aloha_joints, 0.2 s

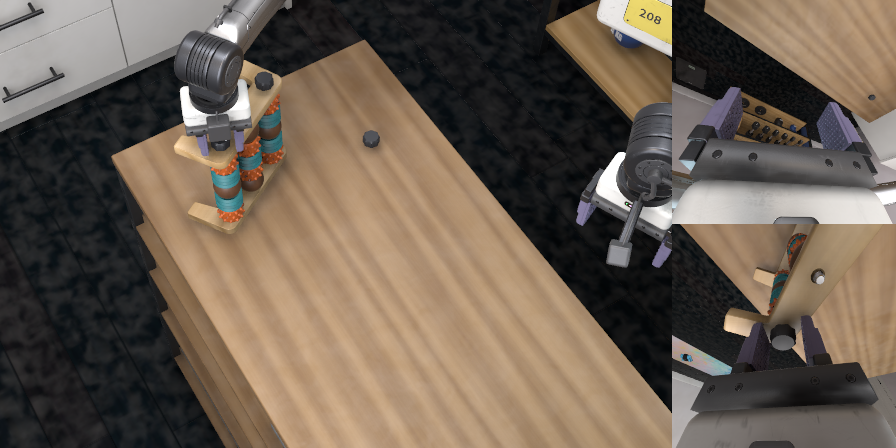R joints 80 55 -73 66 82 -96 -35, 603 -496 219, 0 0 -100, -71 71 0, 41. L joints 92 24 -65 96 95 -115 73, 508 89 385, 0 0 -100, 0 -100 0, 94. Torso joints 357. Camera 1292 206 1516, -44 -31 -85, -58 81 0
[1.602, 0.420, -1.143, 1.673, 1.650, -2.005, 1.277, 1.00, 1.403, 0.958, -1.278, 1.157, 1.423, -1.673, -0.607, 0.43, 0.357]

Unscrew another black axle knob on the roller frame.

[1.602, 0.420, -1.143, 1.673, 1.651, -2.006, 1.277, 1.00, 1.395, 0.956, -1.260, 1.159, 1.412, -1.680, -0.119, 0.43, 0.356]
